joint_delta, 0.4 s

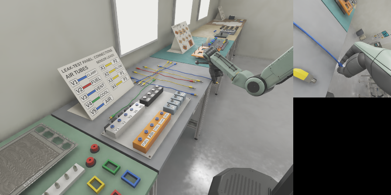R joints 29 21 86 -39 -101 51, 481 -366 850, -25 5 -97, -10 -99 -2, 1, tips 20 41 148, 22 71 150, 8 52 82, -13 49 72. Torso joints 664. Base. Camera 330 808 1410, 45 -70 -55, -85 -53 -2

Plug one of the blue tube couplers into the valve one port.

R503494506500502498499t500506498i501495499m500501497r500501499 B500500500
